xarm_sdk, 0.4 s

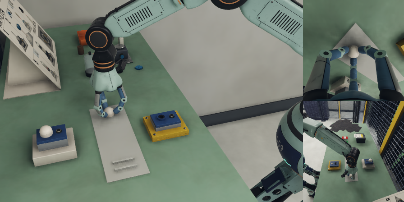R 595 -119 21, 1 0 -100, -41 91 0, 26, tips 0 -22 147, 19 11 146, -17 10 146. Base. Camera 552 716 620, -9 -82 -57, -99 12 -1
arm.set_servo_cartesian([595.3, -119.1, 21.4, -179.8, 0.5, -155.7])
arm.set_gripper_position(157)
arm.move_thumb(0.0, -21.9, 146.7)
arm.move_index(18.7, 10.9, 146.2)
arm.move_middle(-17.1, 10.0, 146.4)
base.move(0.0, 0.0, 0.0)

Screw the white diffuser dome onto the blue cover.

arm.set_servo_cartesian([595.3, -119.1, 39.8, -179.8, 0.4, -155.4])
arm.set_gripper_position(69)
arm.move_thumb(0.0, -15.8, 144.5)
arm.move_index(11.9, 6.9, 143.5)
arm.move_middle(-10.6, 5.6, 143.7)
base.move(-0.2, 0.0, 0.0)
